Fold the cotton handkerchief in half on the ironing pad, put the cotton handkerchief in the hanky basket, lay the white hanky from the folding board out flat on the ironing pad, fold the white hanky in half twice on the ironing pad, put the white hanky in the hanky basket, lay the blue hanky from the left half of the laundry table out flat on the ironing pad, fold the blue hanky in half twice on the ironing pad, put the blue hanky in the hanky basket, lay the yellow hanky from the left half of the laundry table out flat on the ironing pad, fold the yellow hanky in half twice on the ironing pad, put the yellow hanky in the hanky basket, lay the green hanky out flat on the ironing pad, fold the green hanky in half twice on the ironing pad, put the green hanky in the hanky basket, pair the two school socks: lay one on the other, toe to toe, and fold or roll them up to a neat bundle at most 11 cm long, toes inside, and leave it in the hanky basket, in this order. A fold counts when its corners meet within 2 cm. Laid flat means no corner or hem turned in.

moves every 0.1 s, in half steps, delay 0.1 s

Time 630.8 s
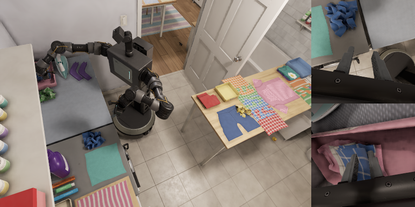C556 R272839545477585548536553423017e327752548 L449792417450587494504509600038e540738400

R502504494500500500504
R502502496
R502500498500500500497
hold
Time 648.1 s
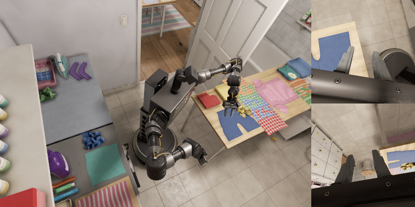C556 R617792338549587508470508595038e529722303 L681792425508587451400509500038e694738516

B547502529
B542502526
B536501521
L498498500 B529501516
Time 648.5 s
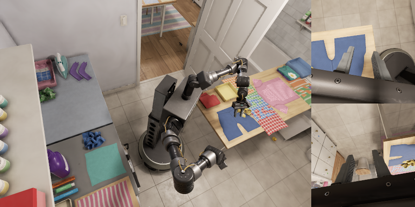C556 R645792332548587513461508592038e560722290 L700792425512587452401509490038e705738517

L496498498 B522501513
B514501509
R494498501 B506501504
hold
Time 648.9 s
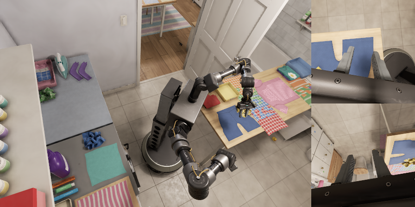C556 R658792330548587515457508590038e575721285 L710792425514587452401509486038e710738517

hold
hold
hold
L517510514502498500500e494500515 B500500500
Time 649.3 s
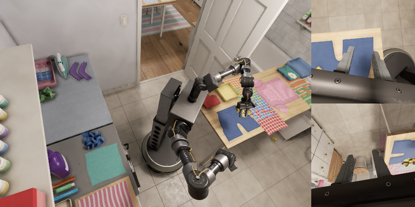C556 R657792331548586515457509590038e575722285 L709791425515587452401509486038e711738517

L529518529504494500500e489500529
L545526547506490501500e486510537
L556534556508490501500e488520539
L562538561508488501500e488526537
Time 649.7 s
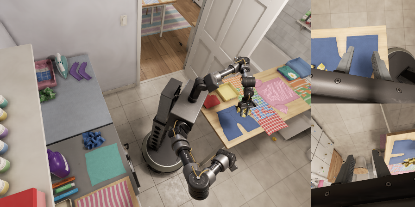C556 R658792331548586515457508590038e575722285 L716796432516588456402509482038e708740524

L564540563508488501496e484516538
L562538563510488501500e487512531
L560534561510488501500e491518525
L560536561508488501500e492522521
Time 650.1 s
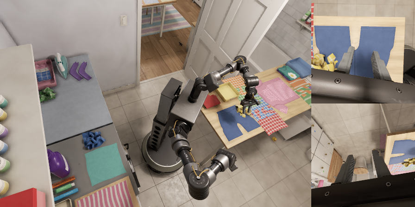C556 R658792331548587515457508590038e575722285 L728803443518590461403509476034e706743529

L562538561508488501500e492518519
L564540563510488499500
L560538561510488499500
L560538559508488501500
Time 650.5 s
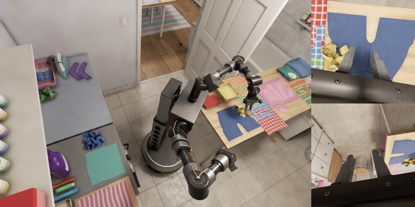C556 R658792331548587515457508590038e575722285 L741811455520593469406510469034e705747533

L560542557508488501500
L559548549508488499500
L560556541510488499500
L559564527508488499500
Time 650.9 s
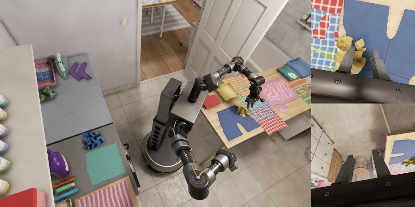C556 R658792331548587515457508590038e575722285 L755821468522595477409512460034e706752533

L557570516508490501500
L549568511506490501500e522520468
L543560509506492499494e520514468
L532544505504494498500
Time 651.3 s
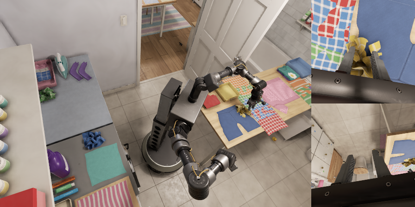C556 R658792331548587515457508590038e575722285 L766835472523596484412513455034e710756526

L522532504504496498500
L512514499502498498505
L504506500500498500500
hold
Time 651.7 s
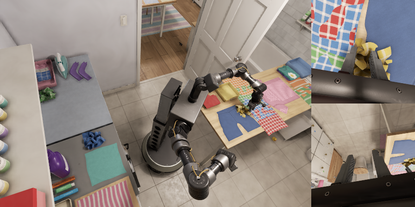C556 R658792331548587515457508590038e575722285 L770841473524596486413515453028e712758524

hold
hold
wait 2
L502508498500500500496
L507518495
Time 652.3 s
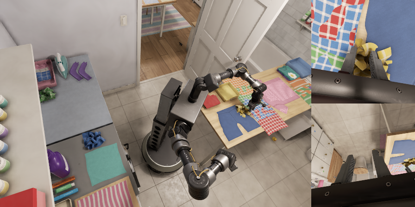C556 R658792331548587515457508590038e575722285 L770841473524596486413514452028e712758523

L511528493500500500494
L513534491
L511536493
L509532495
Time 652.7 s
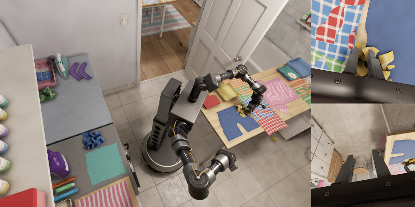C556 R658792331548587515457508590038e575722285 L772846471523596486413514452020e713761521

L506524497
L502516498
L502508500
hold
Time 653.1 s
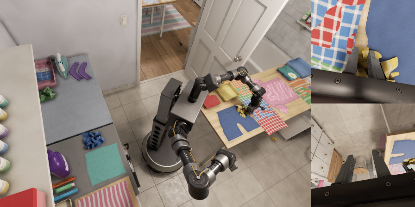C556 R658792331548587515457508590038e575722285 L773852470524596486413514452020e714764519

L500500500
hold
L498500500500500500495
hold
L500500500500500500495
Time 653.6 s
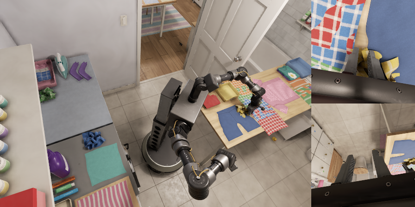C556 R658792331548587515457508590038e575722285 L773852470524596486413514452016e714764519

hold
L500500500500500500497
hold
L500500500500500500497
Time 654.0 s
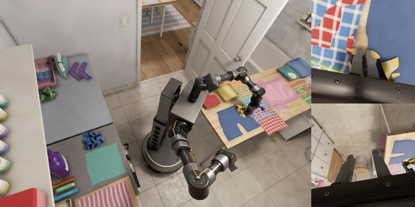C556 R658792331548587515457508590038e575722285 L774852470524596486413514452005e714764519

hold
hold
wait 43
L496492498500500500516
L494488497500500502534
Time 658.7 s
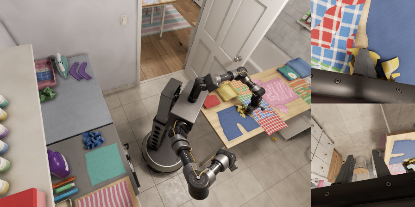C556 R658792331548587515457508590038e575722285 L774852470524596486413514452000e714764519

L488488497495502508500
L486492497490502515500
L488500499491502513500
L490508499495502510500
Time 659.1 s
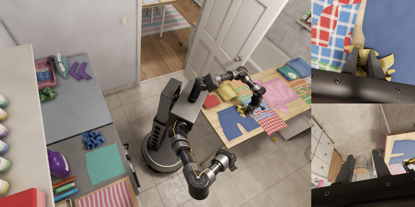C556 R658792331548587515457508590038e575722285 L771850470517597482412507453034e714763519

L492512501497502508500
L490514499495502508500
L494518499
L496520502
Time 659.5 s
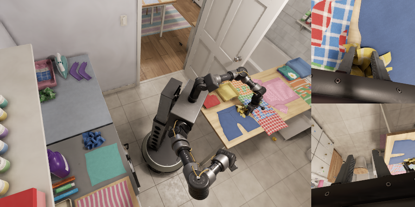C556 R658792331548587515457508590038e575722285 L769852470511597479411500454034e714765519

L500518500
L500516500
L500512500
L498508500
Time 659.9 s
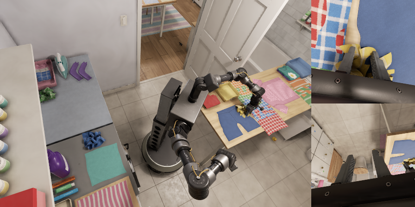C556 R658792331548587515457508590038e575722285 L769856470511597478411500454034e714767518

hold
hold
L500508500500500502495
hold
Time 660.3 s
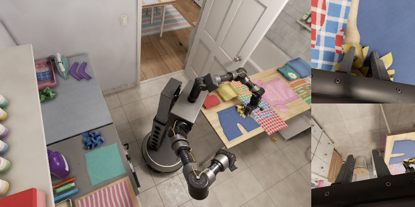C556 R658792331548586515457508590038e575722285 L769856470511597478411500454034e714767518

L500508502502500500495
L502508502502498500497
hold
L502508502500500500500
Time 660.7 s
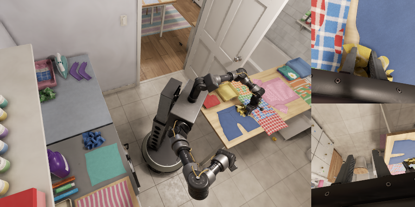C556 R657792330548586515457508590038e575722285 L769856469511597479411500454027e715767518

L502508502500500498495
hold
L502508502500500500497
hold
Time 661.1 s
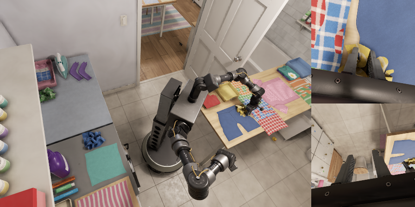C556 R658792331548586515457508590038e575722285 L769856469511597478411500453022e714767518

hold
hold
L502508502502500500495
hold
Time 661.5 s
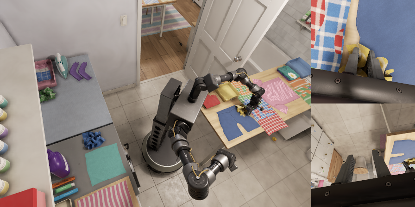C556 R658792331548586515457508590038e575722285 L769856469511597478411499454015e715767518

L502508502502500500497
hold
L502508502500500498496
hold
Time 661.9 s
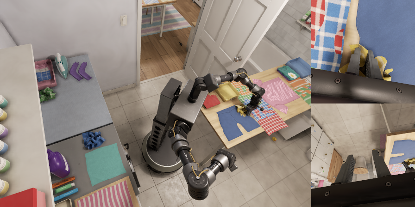C556 R658792331548586515457508590038e575722285 L769856469511597478411500454010e715767518

L500508502500500500497
hold
hold
hold
L498508502502500500497
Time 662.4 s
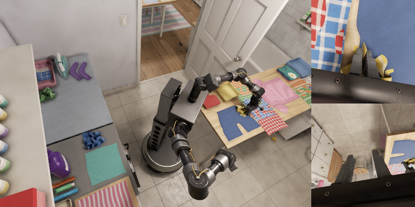C556 R658792331548586515457508590038e575722285 L769856469511597478411500454007e715767518

hold
hold
L498508502500500502500
hold
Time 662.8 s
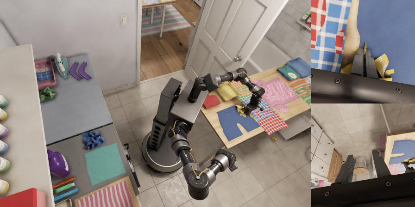C556 R658792331548586515457508590038e575722285 L769856469512597479411501454003e715767518

hold
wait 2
L498484502
L496458502e497472508
L498422498e495454510
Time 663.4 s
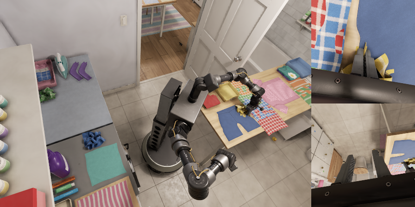C556 R658792331548587515457508590038e575722285 L769855470511597479411500454002e714767519

L494402497e493448511
L491394491500502498500e491446511
L490394485498506498500
L484396478498510496500
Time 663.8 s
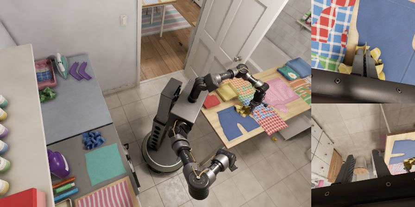C556 R658792331548587515457508590038e575722285 L768837469512597478411500454003e713757521

L479400472497514492500
L475400467497516492500e483444510
L475402467497518492500e484438502
L474400465497518492500e482434498
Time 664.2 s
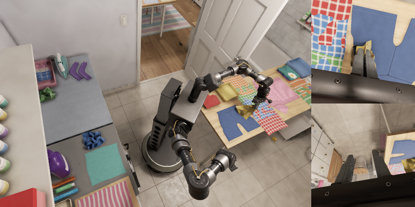C556 R658792331548587515457508590038e575722285 L764816464515596475408504462003e710747523

L474404463497518492500e482440496
L474404459495518491500e479436494
L471406455495518489500e481440490
L466414446495518489500e485450486
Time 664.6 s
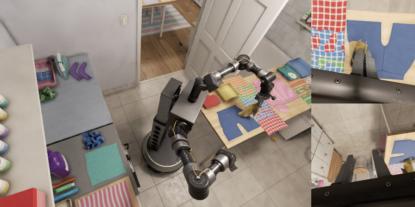C556 R658792331548587515457508590038e575722285 L759796456517594470404510474003e706733523

L463422434497520490500
L462432427497520490500
L460436423495518489500
L458440419495518491500
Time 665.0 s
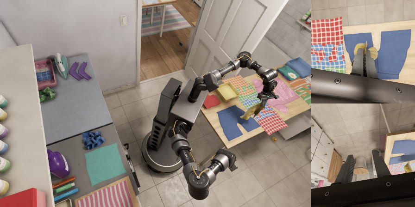C556 R658792331548587515457508590038e575722285 L750777441521591465402518488003e704722517

L459442417495520491500
L457442415495520489500e493462457
L457444417495520489500e489460457
L457444417495518489500
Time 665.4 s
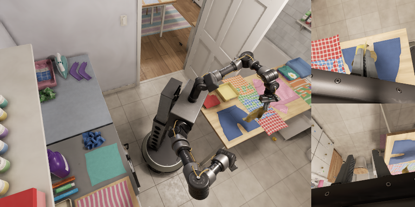C556 R658792331548587515457508590038e575722285 L743767427522589459403523499003e703717510

L459442417495518489500
L457442415495518489500
L457444417495520489500
L457444417495520489500
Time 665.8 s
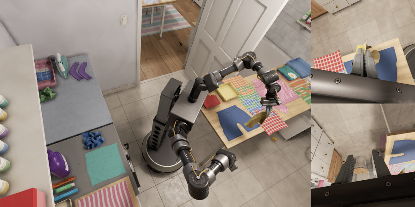C556 R658792331548587515457508590038e575722285 L734755410523586454406531511003e701709500

L459442417495518489500e480464444
L460448423495518491500e478466447
L463454432495516491500
L473466451497512494500
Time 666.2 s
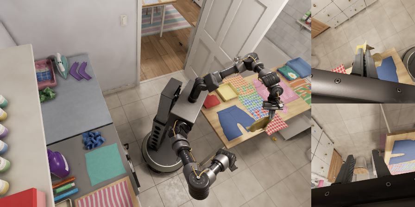C556 R658792331548587515457508590038e575722285 L725744393522583448410538522003e697702488

L483476468498508496500
L494488485498504498500
L498496496
hold
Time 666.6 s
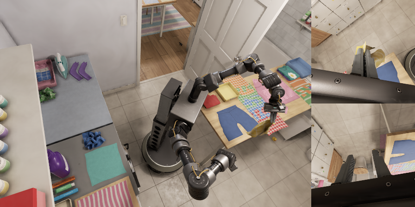C556 R658792330548587515457508590038e575722285 L720738385522581446413541527003e694699482

hold
hold
hold
hold
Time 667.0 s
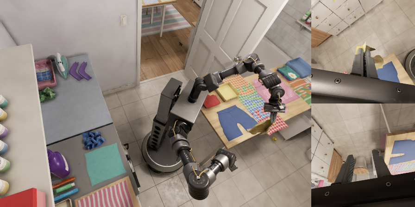C556 R658792331548587515457508590038e575722285 L721738385522581445413541527003e694699482

hold
hold
hold
hold
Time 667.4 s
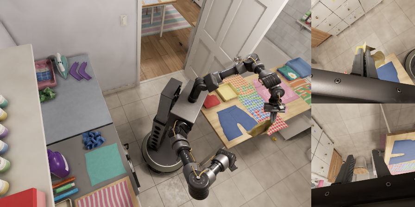C556 R658792331548587515457508590038e575722285 L721738385522581445413541527003e695699482

hold
hold
hold
hold
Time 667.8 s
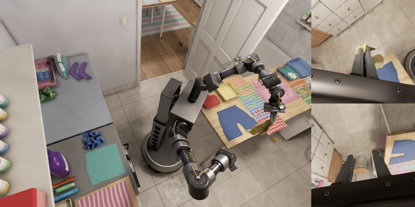C556 R658792331548587515457508590038e575722285 L721738385522581445413541527003e695699482

hold
hold
hold
hold
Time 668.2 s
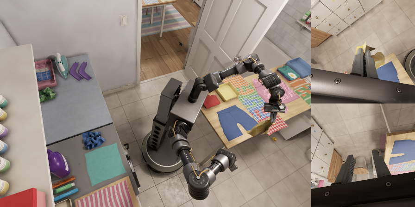C556 R658792331548587515457508590038e575722285 L721738385522581445413541527003e695699482

hold
hold
hold
hold
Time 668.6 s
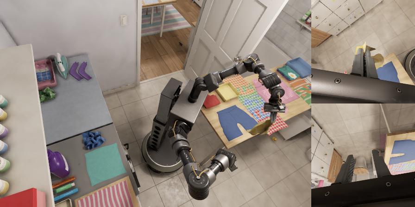C556 R658792331548587515457508590038e575722285 L721738385522581445413541527003e695699482

hold
hold
hold
hold
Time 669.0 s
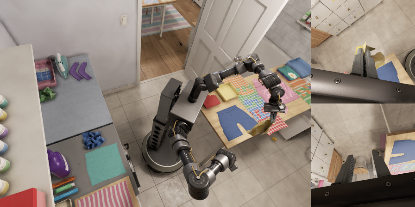C556 R658792331548587515457508590038e575722285 L721738385522581445413541527003e695699482

hold
hold
hold
hold
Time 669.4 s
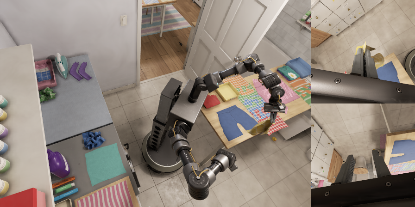C556 R658792331548587515457508590038e575722285 L721738385522581445413541527003e695699482

hold
R517498514505500494496
R539498530507500487500
R560498545512498479500
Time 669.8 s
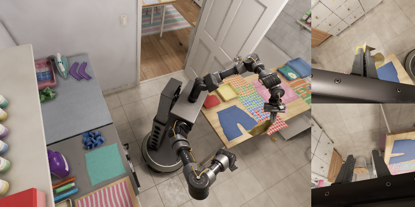C556 R660792332550585516458508590034e577722284 L720738385522581445413541527003e695699482

R574496556515498473495
R580494561517498470500e552526500
R582490563518498468497
R580486563520498468500
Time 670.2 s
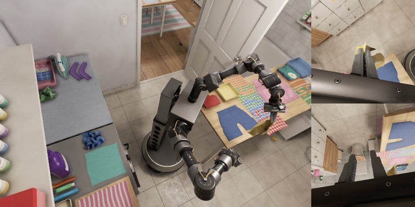C556 R673791342562574524458507590029e585726284 L721738385522581445413541527003e695699482

R578482563520498468500
R574480560520498468500e554546502
R572478558520500466500e554550504
R570474556520500466500
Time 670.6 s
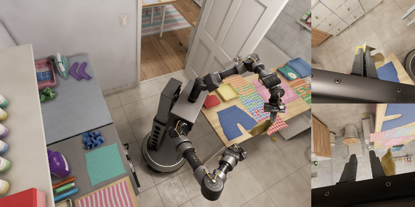C556 R689788354576556533458504590026e597734285 L721738385522581445413541527003e695699482

R567472553520498468500
R561472553520498468500
R557470550520498466500
R550470544518498468500e545574513
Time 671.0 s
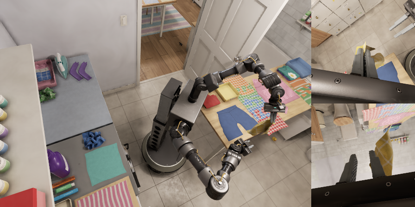C556 R703783366586532540458502591026e608746286 L721738385522581445413541527003e694699482

R542474537515498471500e539564514
R531480528512500479500
R522486520510500485500
R511490511505500490500
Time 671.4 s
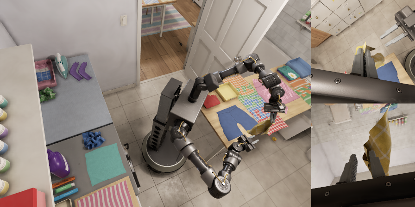C556 R713778374590510543457500590026e618761289 L721739385522581445413541527003e695699482

hold
hold
hold
hold
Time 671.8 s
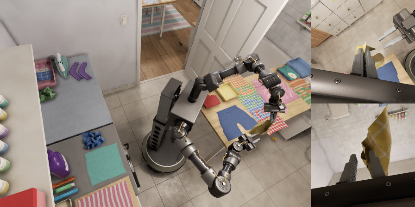C556 R714777375590507543457500590026e618762290 L721738385522581445413541527003e695699482

R508500505
R515500512500500500496
R524502519
R532502522
R534502520
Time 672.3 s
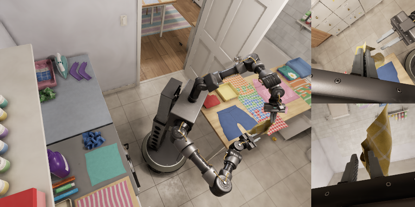C556 R717777377590507543457500590022e623763293 L721738385522581445413541527003e695699482

R531502515
R521502510
R513500507
R508500503
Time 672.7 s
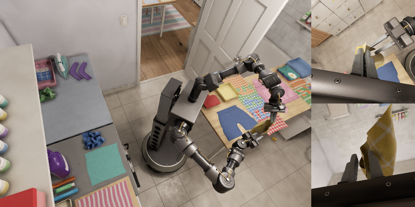C556 R723778380590507543457500590022e627763296 L721738385522581445413541527003e695699482

R502500502
hold
R498500500500500500495
hold
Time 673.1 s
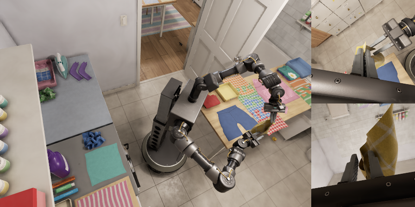C556 R724778381590507543457500590022e627763296 L721738385522581445413541527003e695699482

R500500500500500500495
R500500502500500500495
hold
R500500500500500500496
